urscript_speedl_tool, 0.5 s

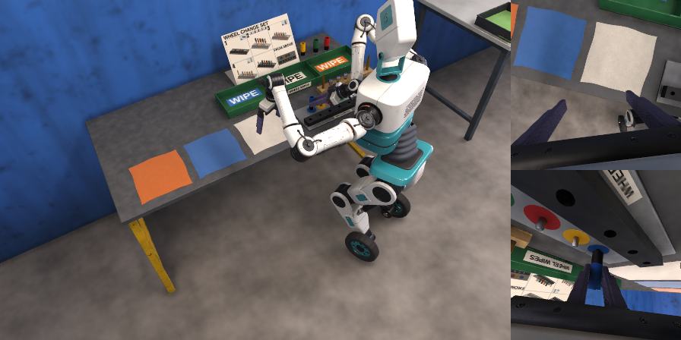R 184 1383 1638, -76 57 31, -37 0 -93, 24. L -43 1245 1355, -16 98 13, 64 0 76, 128. Base. Camera 2264, -6 76 65, 100 8 0

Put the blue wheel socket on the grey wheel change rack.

speedl(in_tool([0.011, 0.000, 0.006, 0.00, 0.00, 0.00]), a=5) # right
rq_move(255) # right
speedl(in_tool([0.000, 0.000, 0.000, 0.00, 0.00, 0.00]), a=5) # left
rq_move(0) # left
set_base([0.000, 0.000, 0.000])
